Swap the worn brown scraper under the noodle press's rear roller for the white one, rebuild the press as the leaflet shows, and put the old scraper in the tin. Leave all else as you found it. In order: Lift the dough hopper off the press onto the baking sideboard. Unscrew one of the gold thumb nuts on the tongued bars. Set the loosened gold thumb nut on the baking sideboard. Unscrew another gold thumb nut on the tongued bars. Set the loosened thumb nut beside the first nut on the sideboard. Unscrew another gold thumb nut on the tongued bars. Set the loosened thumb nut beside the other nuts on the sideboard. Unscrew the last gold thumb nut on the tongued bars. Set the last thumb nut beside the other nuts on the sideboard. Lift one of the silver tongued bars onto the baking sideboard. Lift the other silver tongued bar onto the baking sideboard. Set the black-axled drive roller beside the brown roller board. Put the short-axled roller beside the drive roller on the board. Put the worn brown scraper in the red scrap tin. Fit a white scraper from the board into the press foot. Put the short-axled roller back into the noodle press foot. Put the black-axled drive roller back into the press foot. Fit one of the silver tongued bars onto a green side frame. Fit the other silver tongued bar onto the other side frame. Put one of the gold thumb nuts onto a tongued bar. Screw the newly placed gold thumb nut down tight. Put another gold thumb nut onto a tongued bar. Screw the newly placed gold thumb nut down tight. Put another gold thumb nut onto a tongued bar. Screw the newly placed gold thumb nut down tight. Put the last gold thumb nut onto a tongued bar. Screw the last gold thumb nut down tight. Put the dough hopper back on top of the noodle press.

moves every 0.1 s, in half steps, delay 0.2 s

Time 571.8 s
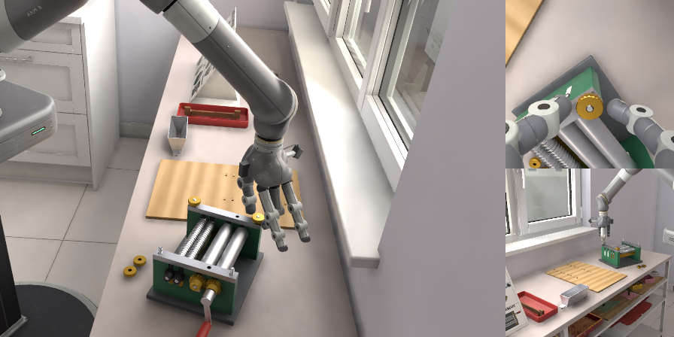C533 R522676477500600500580500440037t500469676i530625657m500529678r470625657e443548480

R498500501501396502500
R500500500500394500500
R500500500500394500500
R499500498500394500500
R500500500500394500500
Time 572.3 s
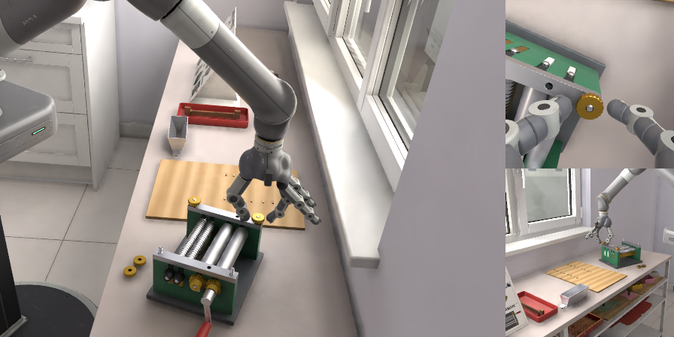C533 R522676477500600500596500528037t500469676i530625657m500529678r470625657e442549470

R500500500501394502500
R500500500501396502500
R499500498500396500500
R499500498500394500500
R500500500500396500500
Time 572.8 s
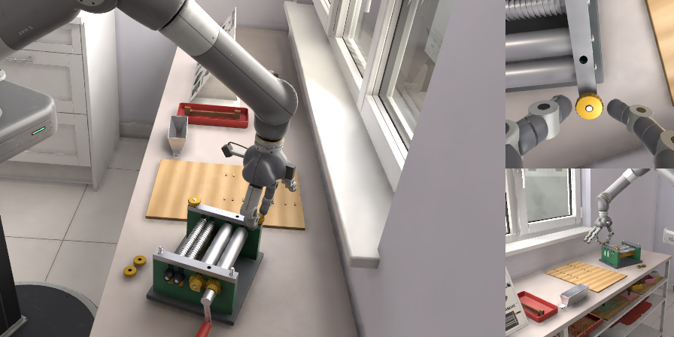C533 R522676476499600500515500599037t500469676i530625657m500529678r470625657e442551461

R500500500500400500500
R500500500500400500500
R500500500500398500500
R500500500500398500500e498528449
R499500502500412500500e497540435
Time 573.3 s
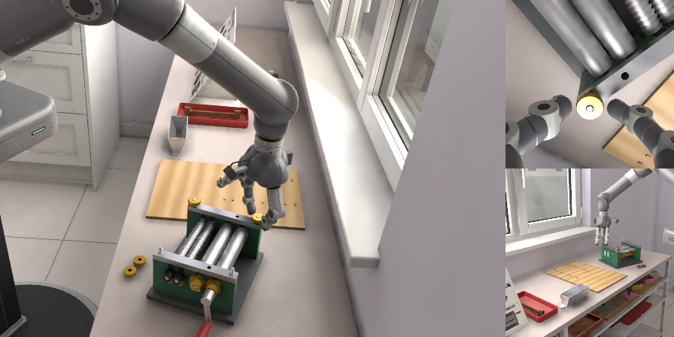C533 R522676475500600499425500566037t500469676i530625657m500529678r470625657e442554453

R499500498500454500500
R500500500500488500500
hold
hold
Rt500505500m500495500
